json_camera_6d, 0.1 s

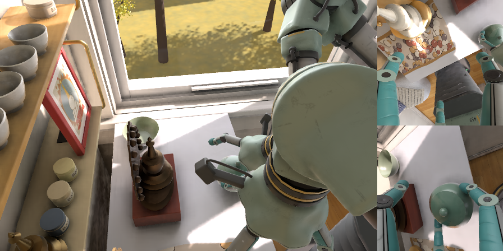R 109 98 657, -41 32 86, 63 77 1, 103, tips 0 -74 147, 48 22 150, -48 22 149. L 102 155 365, -1 68 73, -14 -73 67, 142, tips 0 82 147, 71 -41 147, -71 -41 147. Camera 623, 1 -68 -73
{"right": {"position": [0.109, 0.098, 0.657], "rotation": [0.659, -0.547, 0.516, 0.633, 0.774, 0.012], "gripper": 0.103, "thumb": [0.000, -0.074, 0.147], "index": [0.048, 0.022, 0.150], "middle": [-0.048, 0.022, 0.149]}, "left": {"position": [0.102, 0.155, 0.365], "rotation": [-0.990, 0.100, -0.102, -0.143, -0.726, 0.673], "gripper": 0.142, "thumb": [0.000, 0.082, 0.147], "index": [0.071, -0.041, 0.147], "middle": [-0.071, -0.041, 0.147]}}

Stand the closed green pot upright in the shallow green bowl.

{"right": {"position": [0.097, 0.059, 0.652], "rotation": [0.601, -0.580, 0.551, 0.673, 0.738, 0.042], "gripper": 0.088, "thumb": [0.000, -0.074, 0.147], "index": [0.026, 0.018, 0.147], "middle": [-0.026, 0.018, 0.147]}, "left": {"position": [0.102, 0.155, 0.365], "rotation": [-0.990, 0.099, -0.103, -0.143, -0.726, 0.673], "gripper": 0.142, "thumb": [0.000, 0.082, 0.147], "index": [0.071, -0.041, 0.147], "middle": [-0.071, -0.041, 0.147]}}
